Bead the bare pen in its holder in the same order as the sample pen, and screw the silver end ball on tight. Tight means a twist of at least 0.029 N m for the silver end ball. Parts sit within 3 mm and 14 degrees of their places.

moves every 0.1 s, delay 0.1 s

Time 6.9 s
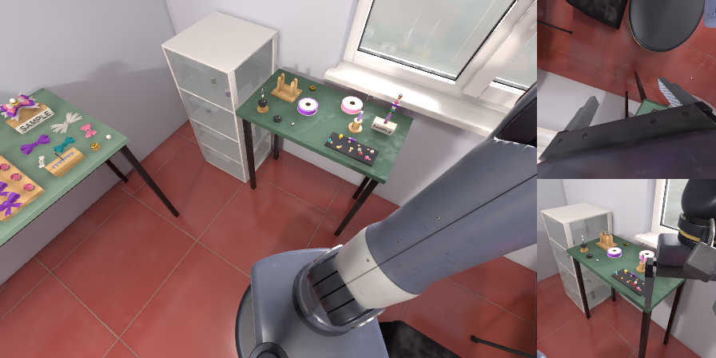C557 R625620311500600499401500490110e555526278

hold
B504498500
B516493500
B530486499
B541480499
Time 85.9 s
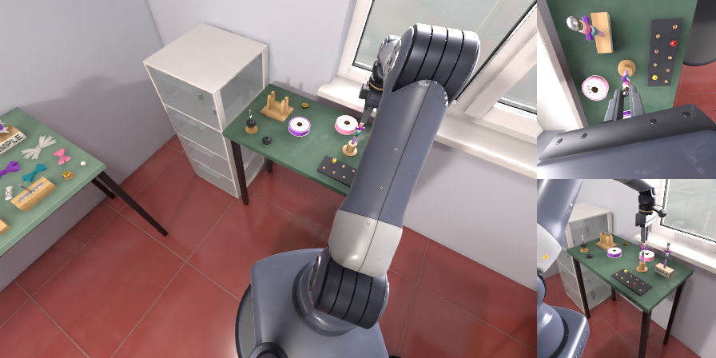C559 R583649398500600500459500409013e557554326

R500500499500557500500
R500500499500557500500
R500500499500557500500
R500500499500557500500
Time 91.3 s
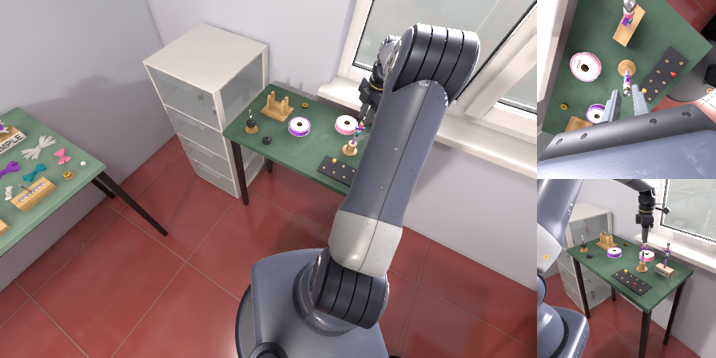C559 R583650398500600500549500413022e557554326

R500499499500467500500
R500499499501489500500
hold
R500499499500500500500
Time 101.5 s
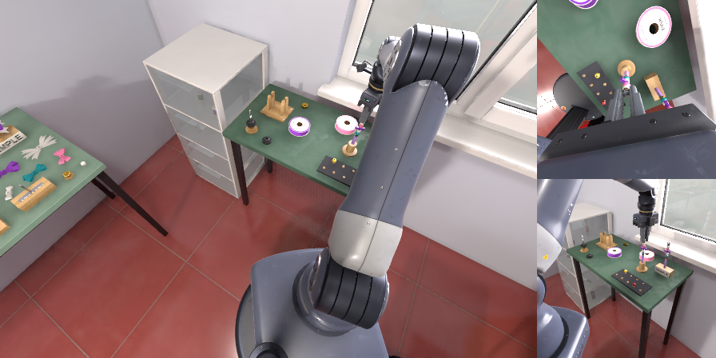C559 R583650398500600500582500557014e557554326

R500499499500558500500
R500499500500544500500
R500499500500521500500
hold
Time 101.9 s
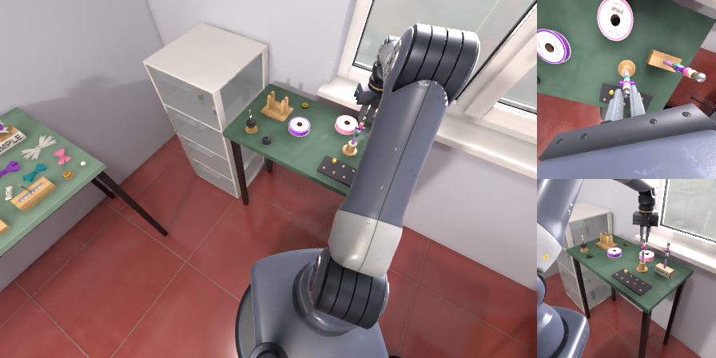C559 R583650398500600500600500499014e557554326

hold
R500499499500500500514
R500499499500500500509
hold
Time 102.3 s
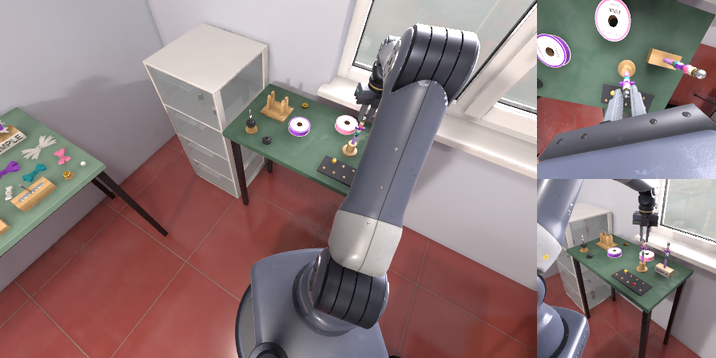C559 R583650398500600500600500497022e557554326

hold
hold
hold
hold
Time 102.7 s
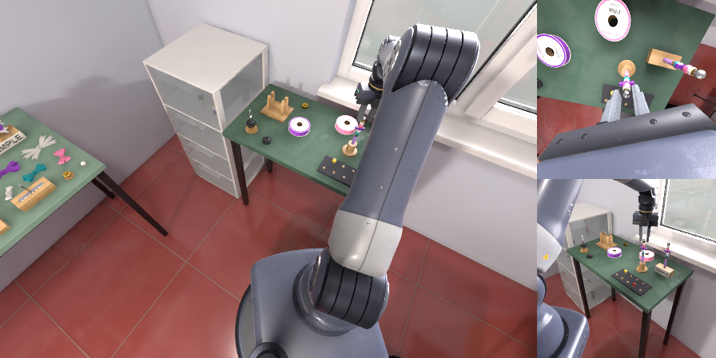C559 R583650398500600500600500497022e557554326

hold
R500488498
R499476496500500500518
R498467491
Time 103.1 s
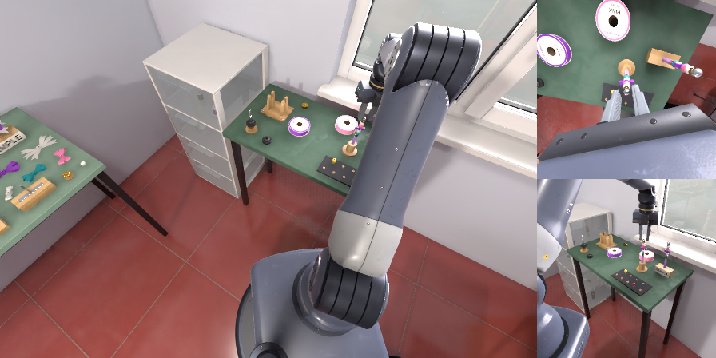C559 R582645397500600500600500497022e556552324

R496466485
R494469480
R493476478
R493482480500500500500
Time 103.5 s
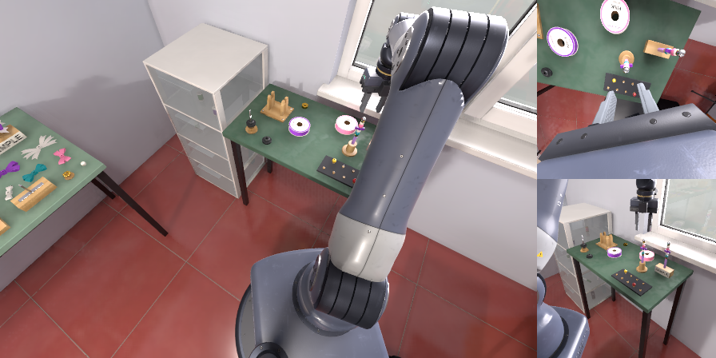C559 R580632390500600500600500497040e553544315

R494487482
R496491486
R498494491
R499496495
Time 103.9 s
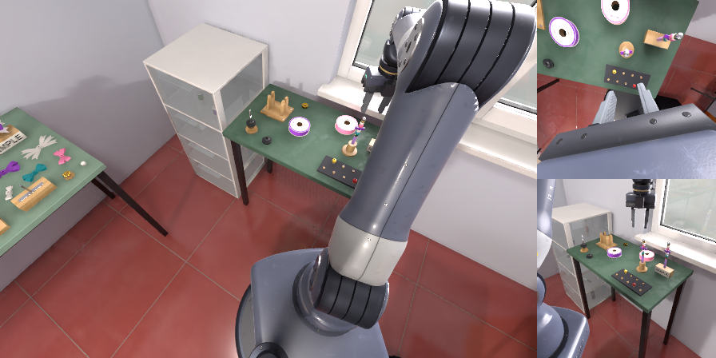C559 R578628384500600500600500497040e551540309

hold
hold
hold
hold
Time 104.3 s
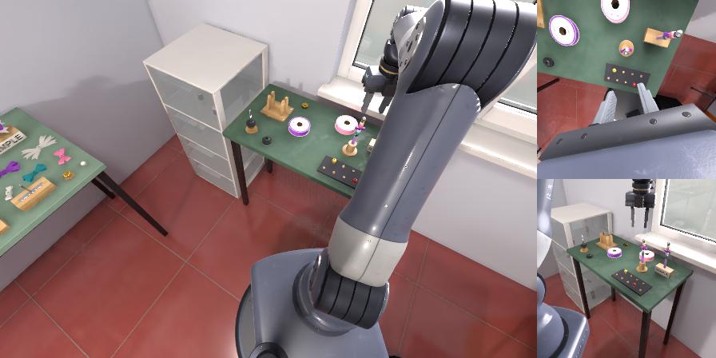C559 R578627384500600500600500497040e551540309

hold
hold
hold
hold
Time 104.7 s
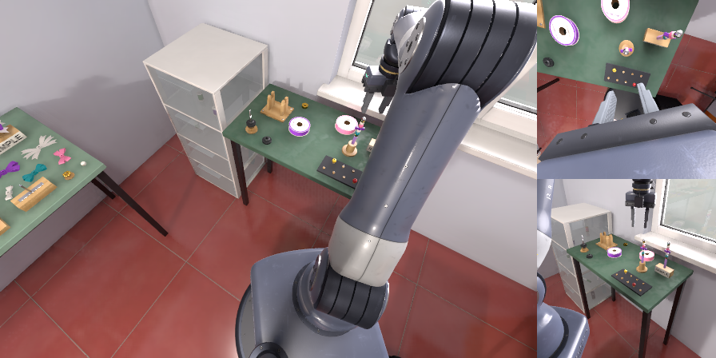C559 R578627384500600500600500497040e551540309

done
